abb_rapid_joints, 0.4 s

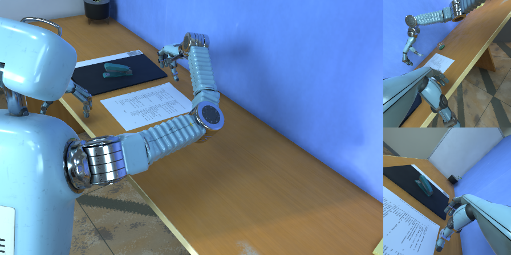R joints 85 62 -28 70 80 -66 -19, 794 -227 91, 9 -6 -99, 81 59 4, 89, tips 17 37 127, 25 142 127, 6 142 127, -11 143 122, -27 146 106. L joints 81 76 -37 130 93 -67 11, 500 60 47, -8 16 -98, -45 87 18, 108, tips 16 -23 126, 25 -155 127, 6 -155 127, -11 -156 122, -28 -156 103. Torso joints 127. Camera -467 -413 750, 81 5 -58, 13 -99 9
T_ROB_R: MoveAbsJ [84.9,61.5,-27.6,69.8,80.4,-66.1,-19.3], vmax, fine, tool0;
T_ROB_R: g_MoveTo 89.0;
T_ROB_R: Set_thumb [16.7,36.6,126.9];
T_ROB_R: Set_index [25.0,142.2,127.3];
T_ROB_R: Set_middle [6.2,142.2,127.5];
T_ROB_R: Set_ring [-11.3,143.1,122.1];
T_ROB_R: Set_little [-27.1,145.8,106.0];
T_ROB_L: MoveAbsJ [81.1,76.4,-37.1,129.6,93.1,-67.1,10.9], vmax, fine, tool0;
T_ROB_L: g_MoveTo 108.0;
T_ROB_L: Set_thumb [16.1,-22.9,126.3];
T_ROB_L: Set_index [24.8,-155.2,127.3];
T_ROB_L: Set_middle [6.5,-155.2,127.3];
T_ROB_L: Set_ring [-11.3,-155.9,122.4];
T_ROB_L: Set_little [-27.9,-155.8,103.1];
Set_torso [126.5];

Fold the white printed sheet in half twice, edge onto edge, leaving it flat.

T_ROB_R: MoveAbsJ [76.6,65.1,-23.3,69.1,85.4,-64.2,-29.1], vmax, fine, tool0;
T_ROB_R: g_MoveTo 89.8;
T_ROB_R: Set_thumb [16.7,35.2,126.8];
T_ROB_R: Set_index [24.6,142.2,127.3];
T_ROB_R: Set_middle [6.1,142.1,127.5];
T_ROB_R: Set_ring [-11.3,143.1,121.9];
T_ROB_R: Set_little [-27.1,146.0,105.9];
T_ROB_L: MoveAbsJ [81.2,76.4,-37.2,129.6,93.1,-67.2,11.0], vmax, fine, tool0;
